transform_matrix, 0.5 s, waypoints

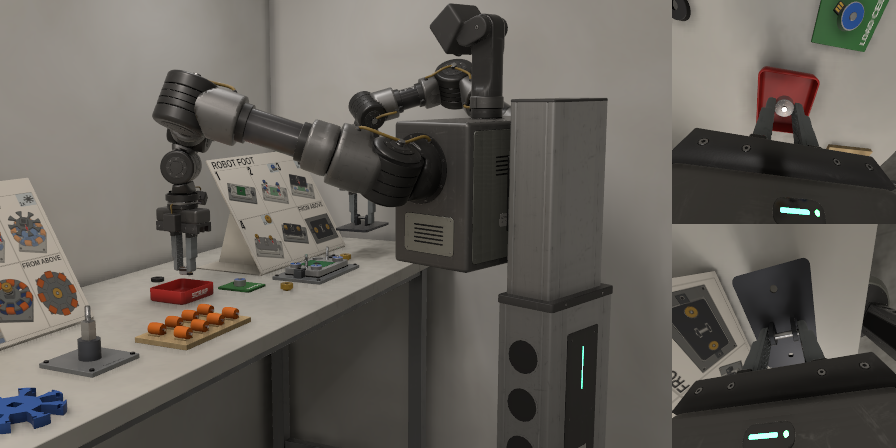R 581 -194 97, -1 0 -100, -94 -33 1, 37. L 533 388 67, 0 0 -100, -97 -26 0, 24. Base. Camera -976 1394 430, 71 -68 -15, -69 -72 -1
right matrix: 0.330 -0.944 -0.006 0.581 -0.944 -0.330 0.001 -0.194 -0.003 0.005 -1.000 0.097; gripper: 0.037
left matrix: 0.256 -0.967 -0.001 0.533 -0.967 -0.256 0.001 0.388 -0.001 0.001 -1.000 0.067; gripper: 0.024
base: 0.000 0.000 0.000

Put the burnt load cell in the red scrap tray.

right matrix: 0.331 -0.944 -0.007 0.581 -0.944 -0.331 0.002 -0.194 -0.005 0.005 -1.000 0.098; gripper: 0.000
left matrix: 0.255 -0.967 -0.002 0.519 -0.967 -0.255 0.000 0.396 -0.001 0.002 -1.000 0.052; gripper: 0.000
